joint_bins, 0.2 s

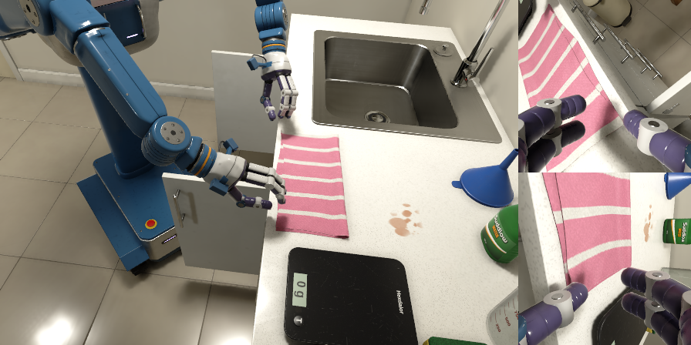R joints 118 -13 59 86 -31 -100, 804 26 969, 59 59 -55, 39 39 84, 27, tips 0 -22 145, 12 21 147, -12 21 147. L joints 152 23 120 109 -14 -126, 604 214 965, 62 -37 -69, -76 -10 -64, 30, tips 0 24 145, 12 -23 147, -12 -23 146. Torso joints 671. Camera 1103 -272 1526, -50 43 -75, 62 78 4

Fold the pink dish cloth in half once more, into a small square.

133 129 136 132 127 123 54 128 128 128 128 128 128 128 128 128 133 130 133 130 131 125 61 128 128 128 128 128 128 128 128 128 128
